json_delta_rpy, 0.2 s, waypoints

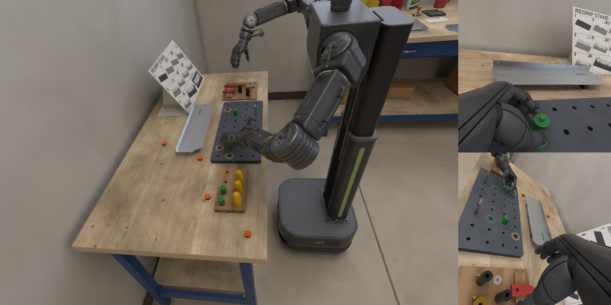R 421 -345 1036, 0 0 -100, 58 82 0, 81, tips 13 -10 103, 18 89 104, 3 90 105, -11 90 102, -24 88 86. L 450 101 898, 8 -76 -65, -100 -9 -1, 16, tips 13 -24 104, 20 -53 105, 6 -52 105, -9 -36 47, -18 -35 43. Base. Camera 284 941 1593, 16 -72 -68, -99 -11 -11

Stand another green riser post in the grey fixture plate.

{"right": {"position": {"x": -0.1, "y": 0.2, "z": 0.1}, "thumb": {"thumb_x": -0.1, "thumb_y": 0.1, "thumb_z": 0.0}, "index": {"index_x": 0.1, "index_y": -0.1, "index_z": 0.0}}, "left": {"position": {"x": 0.1, "y": 0.3, "z": -6.4}, "rotation": {"roll": -0.5, "pitch": 0.0, "yaw": -0.1}, "grip": 0.02, "thumb": {"thumb_x": 0.7, "thumb_y": -12.7, "thumb_z": -3.8}, "index": {"index_x": -1.0, "index_y": 6.2, "index_z": -1.9}, "middle": {"middle_x": -0.6, "middle_y": 6.1, "middle_z": -2.7}, "ring": {"ring_x": 0.7, "ring_y": 1.3, "ring_z": 0.2}, "little": {"little_x": 0.5, "little_y": 0.8, "little_z": 0.7}}, "base": {"forward": 0.2, "left": -0.7, "turn_left": 0.0}}
